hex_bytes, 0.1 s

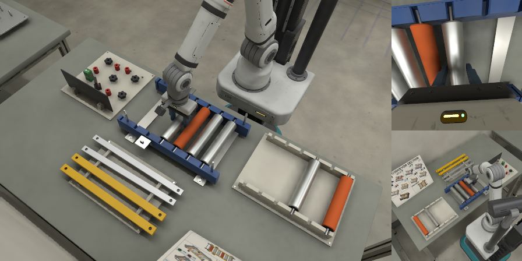R -40 848 594, 0 100 0, -84 0 55, 45. Base. Camera 1722, 2 84 55, 100 -2 0

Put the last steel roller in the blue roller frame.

7F57F776F800800800968800800800
